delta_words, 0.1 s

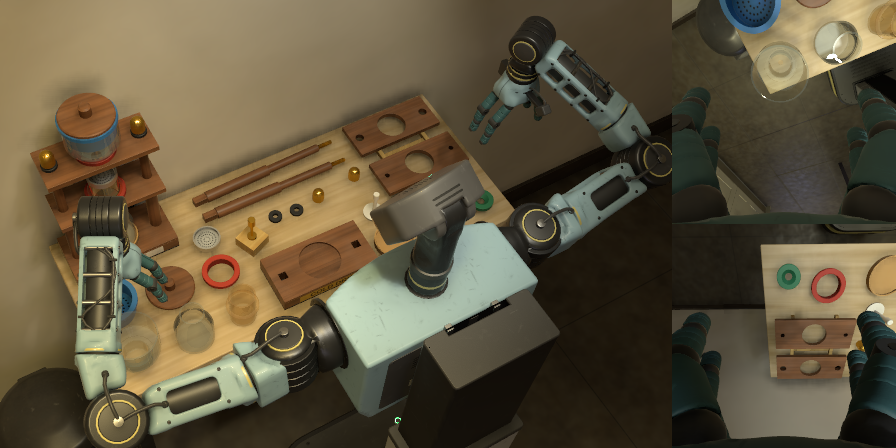R 416 1403 1198, 0 100 0, -87 0 -50, 112, tips 19 -66 131, 19 66 131, -19 66 131, -19 -66 131. L -287 1411 794, 1 100 0, 100 -1 10, 112, tips 19 66 131, 19 -66 131, -19 -66 131, -19 66 131. Camera 1671, 5 83 56, 100 -6 0

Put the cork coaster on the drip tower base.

R left 10 away 8 tipaway 0i500500500r500500500 L left 9 away 7 tipaway 0
